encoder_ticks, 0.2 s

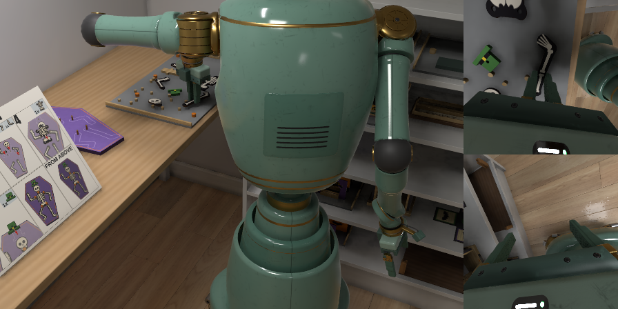R joints -42 -6 14 84 152 33 118, -29 -339 468, 0 -29 -96, -84 52 -16, 110. L joints 88 66 -101 131 97 -91 49, 367 270 811, 0 0 -100, -71 -71 0, 15. Torso joints 259. Base. Camera -1196 189 1648, 83 -2 -56, -3 -100 0
1574,1980,2208,3000,3782,2425,3390,110,3044,2802,902,3537,3157,1009,2610,15,259,0,0,2048

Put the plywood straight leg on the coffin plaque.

1574,1980,2209,3000,3782,2425,3390,110,3077,2828,915,3554,3208,979,2587,0,259,0,0,2048
